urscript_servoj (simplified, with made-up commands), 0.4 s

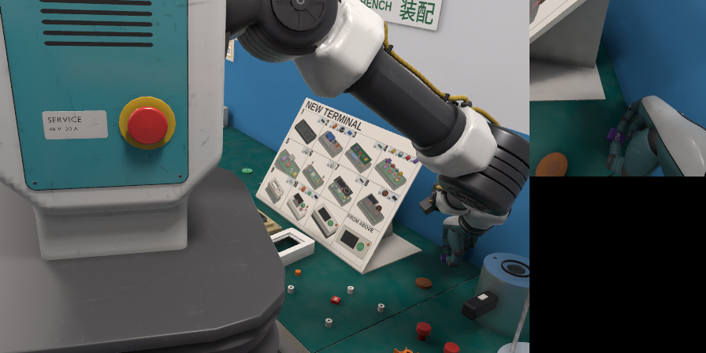R joints -17 57 65 69 -24 -5, 284 -674 22, 0 -1 -100, 93 -36 0, 5, tips 18 32 106, 18 61 108, 7 44 69, -10 40 61, -21 40 55. Torso joints 458. Base. Camera -532 -32 625, 88 -24 -41, -24 -97 5
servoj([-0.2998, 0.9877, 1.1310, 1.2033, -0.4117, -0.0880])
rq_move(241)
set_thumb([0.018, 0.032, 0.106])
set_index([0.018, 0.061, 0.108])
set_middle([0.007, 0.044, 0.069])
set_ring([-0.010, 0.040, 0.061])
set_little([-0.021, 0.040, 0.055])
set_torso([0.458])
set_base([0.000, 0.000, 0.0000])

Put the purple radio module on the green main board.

servoj([-0.6687, 1.0421, 1.4557, 0.5169, -0.2643, 0.7821])
rq_move(255)
set_thumb([0.018, 0.036, 0.104])
set_index([0.019, 0.054, 0.105])
set_middle([0.007, 0.044, 0.064])
set_ring([-0.010, 0.041, 0.058])
set_little([-0.021, 0.041, 0.052])
set_base([0.000, 0.000, 0.0001])
